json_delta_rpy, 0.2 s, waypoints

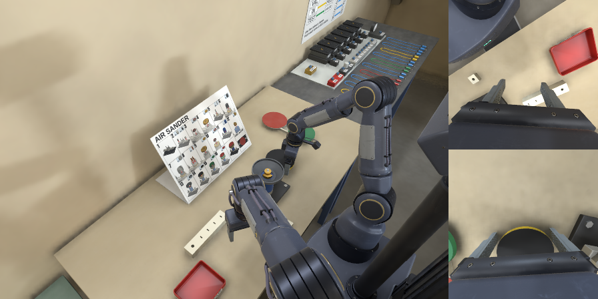R 411 -319 16, 0 0 -100, -29 96 0, 110. L 324 132 149, 0 0 -100, 57 82 0, 75. Base. Camera 89 508 969, 44 -54 -72, -77 -63 -1

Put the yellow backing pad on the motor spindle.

{"right": {"position": {"x": 2.2, "y": 1.6, "z": -0.7}, "rotation": {"roll": 0.0, "pitch": 0.1, "yaw": -1.0}}, "left": {"position": {"x": 0.2, "y": 0.0, "z": -0.1}}}
